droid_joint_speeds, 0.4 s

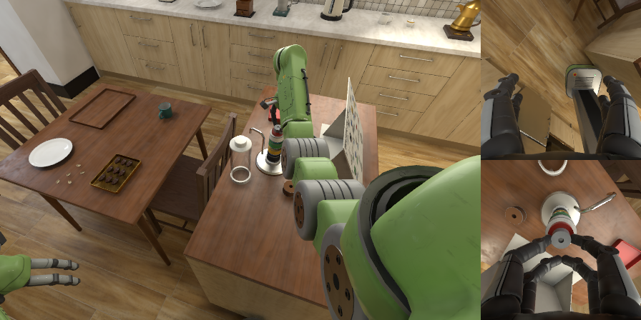R joints 27 53 5 54 120 143 101, 607 -485 204, -1 -7 -100, 99 -10 0, 24, tips 18 -19 147, 18 21 147, -18 8 143, -18 -6 143. L joints 18 -37 96 58 70 -160 142, 415 307 202, 0 0 -100, 0 -100 0, 126, tips 18 74 147, 18 -74 147, -18 -74 147, -18 74 147. Torso joints 830. Base. Head -28 50. Camera 101 -37 792, 57 -30 -77, -47 -88 0

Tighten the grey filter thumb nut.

[0.00, 0.05, -0.11, 0.08, -0.25, 0.32, 1.66, 0.92, 0.000, 0.000, 0.000, 0.000, 0.000, 0.000, 0.000, 0.000, 0.000, 0.000, 0.000, 0.000, 0.00, 0.00, 0.00, 0.00, 0.00, 0.00, 0.00, 0.00, 0.000, 0.000, 0.000, 0.000, 0.000, 0.000, 0.000, 0.000, 0.000, 0.000, 0.000, 0.000, 0.000, 0.000, 0.000, 0.000, 0.00, 0.00]
